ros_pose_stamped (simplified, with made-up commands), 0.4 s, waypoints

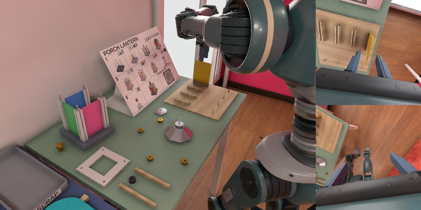R 357 -215 383, 0 0 -100, 0 -100 0, 110. L 609 111 153, 0 0 -100, 75 -67 0, 39. Base. Camera -458 493 614, 82 -12 -55, -15 -99 0
right_pose: {position: {x: 0.3572, y: -0.2148, z: 0.3830}, orientation: {x: 1.000, y: 0.000, z: 0.000, w: 0.000}}
right_gripper: {position: 0.1100}
left_pose: {position: {x: 0.6091, y: 0.1108, z: 0.1529}, orientation: {x: 0.912, y: 0.409, z: 0.000, w: 0.000}}
left_gripper: {position: 0.0394}
base: {forward: 0.0000, left: 0.0000, turn_left: 0.000}

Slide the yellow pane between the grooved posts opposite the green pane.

right_pose: {position: {x: 0.3571, y: -0.2146, z: 0.3831}, orientation: {x: 1.000, y: 0.000, z: 0.000, w: 0.000}}
left_pose: {position: {x: 0.6079, y: 0.1109, z: 0.1242}, orientation: {x: 0.912, y: 0.409, z: 0.001, w: 0.001}}
base: {forward: 0.0000, left: 0.0001, turn_left: 0.000}
